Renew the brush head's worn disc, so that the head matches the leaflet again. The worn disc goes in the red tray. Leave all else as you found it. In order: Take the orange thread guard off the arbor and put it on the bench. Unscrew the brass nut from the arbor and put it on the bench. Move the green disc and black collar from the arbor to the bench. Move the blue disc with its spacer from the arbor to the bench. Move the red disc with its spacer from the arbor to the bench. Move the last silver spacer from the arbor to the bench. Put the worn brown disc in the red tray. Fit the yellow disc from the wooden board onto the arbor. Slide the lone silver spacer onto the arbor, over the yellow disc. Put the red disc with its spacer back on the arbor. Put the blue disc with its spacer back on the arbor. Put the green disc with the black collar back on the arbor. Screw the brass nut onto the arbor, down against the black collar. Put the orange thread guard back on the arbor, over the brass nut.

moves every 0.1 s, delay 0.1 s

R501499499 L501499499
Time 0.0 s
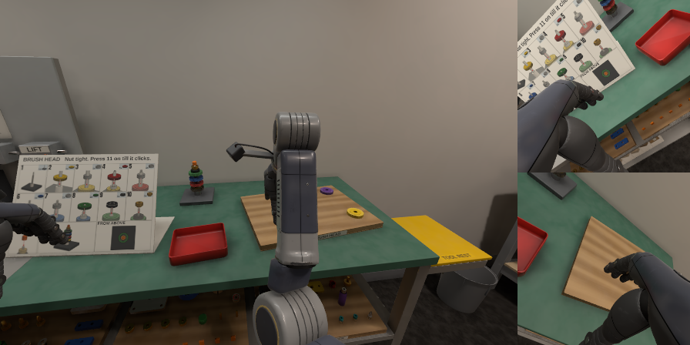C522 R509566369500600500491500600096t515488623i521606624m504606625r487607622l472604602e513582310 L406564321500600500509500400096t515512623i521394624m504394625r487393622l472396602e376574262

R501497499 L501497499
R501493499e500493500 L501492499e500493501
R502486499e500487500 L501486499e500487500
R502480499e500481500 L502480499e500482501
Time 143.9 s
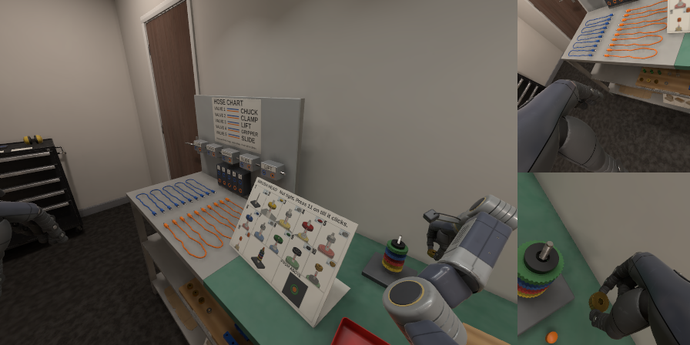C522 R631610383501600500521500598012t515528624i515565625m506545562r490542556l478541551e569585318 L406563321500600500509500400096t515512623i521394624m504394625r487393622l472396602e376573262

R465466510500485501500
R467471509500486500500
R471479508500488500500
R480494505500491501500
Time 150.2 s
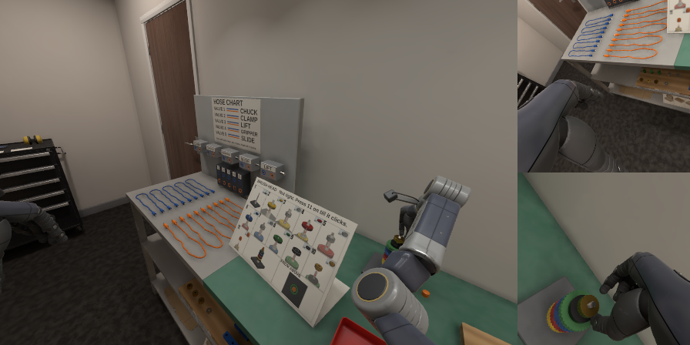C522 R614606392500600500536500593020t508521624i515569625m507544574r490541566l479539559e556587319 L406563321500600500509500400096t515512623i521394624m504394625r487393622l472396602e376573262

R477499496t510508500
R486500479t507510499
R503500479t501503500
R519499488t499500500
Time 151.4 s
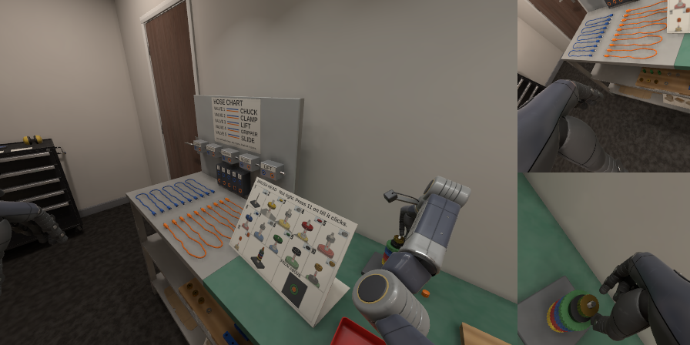C522 R614606392500600500536500593020t508521624i515568625m507544574r490541566l479539559e556588319 L406563321500600500509500400096t515512623i521394624m504394625r487393622l472396602e376573262

R491500500t510508500e492501500
R506500486t507511499e496504499
R509500485t503507499
hold
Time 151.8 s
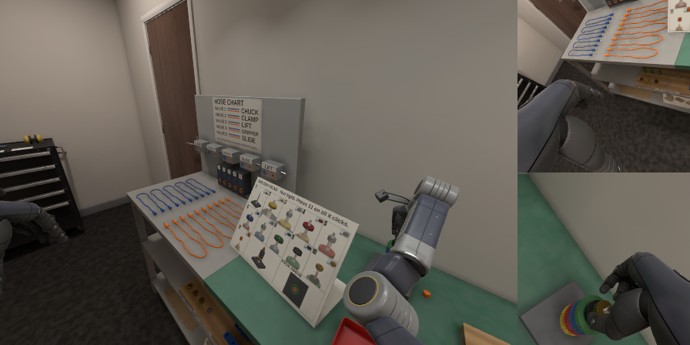C522 R611606391500600500535500594017t518525625i515569625m507544574r490541566l479539559e555589319 L406563321500600500509500400096t515512623i521394624m504394625r487393622l472396602e376573262

R502499497
Rt498501500
hold
Rt497500500
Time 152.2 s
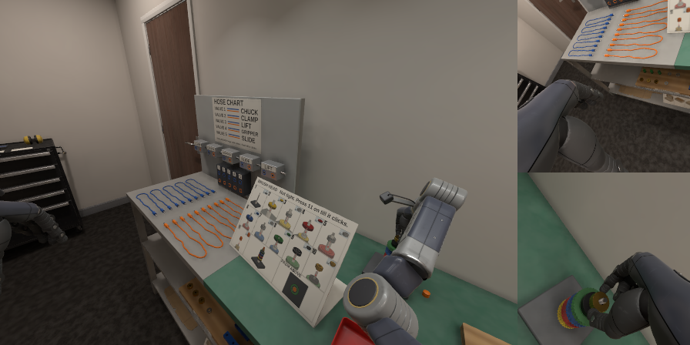C522 R612606390500600500535500594014t518527624i515569625m507544574r490541566l479539559e554589319 L406563321500600500509500400096t515512623i521394624m504394625r487393622l472396602e376573262

R494500497500498500500t497500500
R482500493500496500500t497500500
R486500492500494500500t499499500
R506499494500493500500t500498500
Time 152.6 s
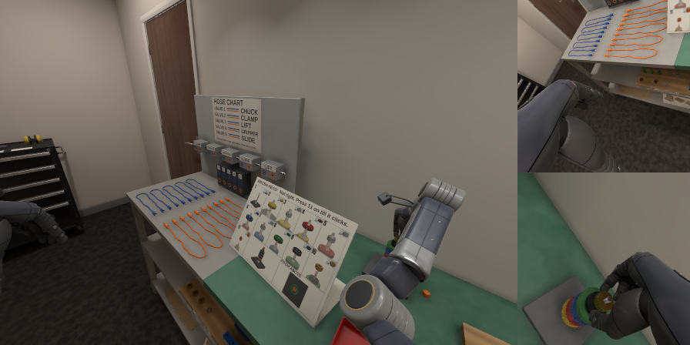C522 R607606388500600500531500595015t515527624i515571626m507544574r490541566l479539559e551591318 L406563321500600500509500400096t515512623i521394624m504394625r487393622l472396602e376573262

R523499493500493500500i500498500
R529500489500494500500
R526500496500494500500i499493499
R517500516500494500500i500491498
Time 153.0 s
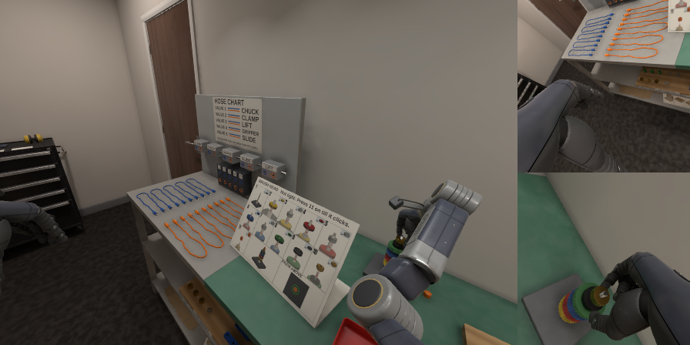C522 R616606385500600500521500598018t515525624i515572626m507544574r490541566l479539559e560589318 L406563321500600500509500400096t515512623i521394624m504394625r487393622l472396602e376573261

R502499523500494500500i500498499
R485499511500495500500i500501500
R476499504500496500500
R472499506e481502501
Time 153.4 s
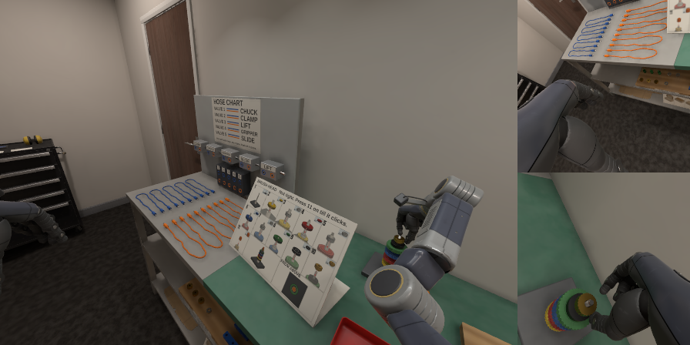C522 R614606392500600500513500599018t510523624i515568625m507544574r490541566l479539559e561585319 L406563321500600500509500400096t515512623i521394624m504394625r487393622l472396602e376573262

R475499499t508504500
R484500482t509511500
R500500476
R515500487t500501500
